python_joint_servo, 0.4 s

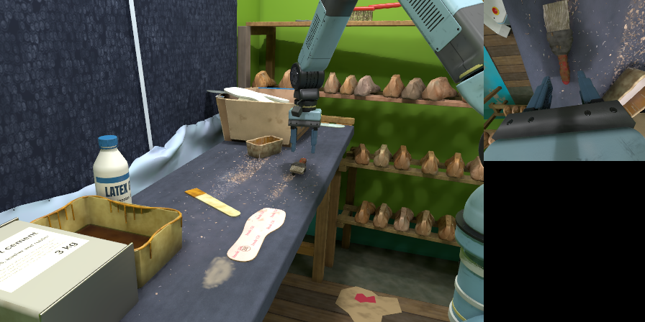R joints -19 36 -18 108 17 39 30, 777 62 55, 0 0 -100, 62 78 0, 50. Camera -236 721 403, 87 -38 -31, -40 -91 0
arm.servo_j([-0.336, 0.627, -0.309, 1.885, 0.289, 0.677, 0.525])
arm.gripper.move(0.050)

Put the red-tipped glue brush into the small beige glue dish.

arm.servo_j([-0.318, 0.690, -0.282, 1.890, 0.315, 0.609, 0.515])
